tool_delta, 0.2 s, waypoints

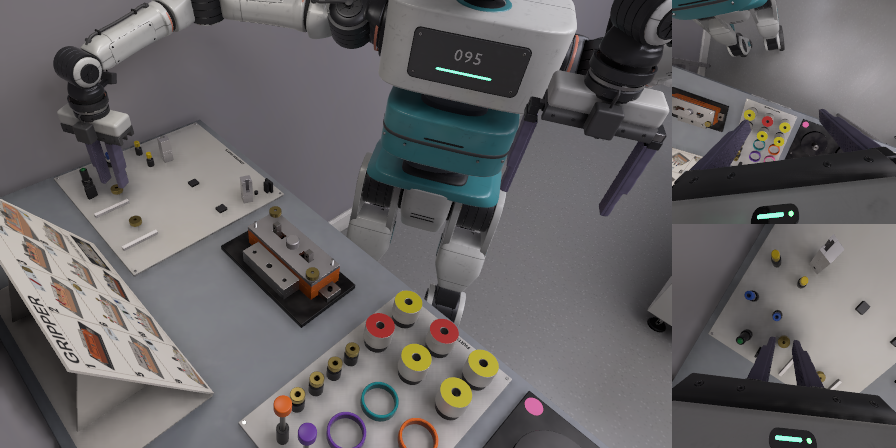R -426 717 819, 0 100 0, 96 0 -29, 31. L 349 439 526, 0 100 0, 96 0 -29, 128. Base. Camera 1613, 5 71 71, 100 -8 0

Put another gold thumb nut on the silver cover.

R499500512 B500500500
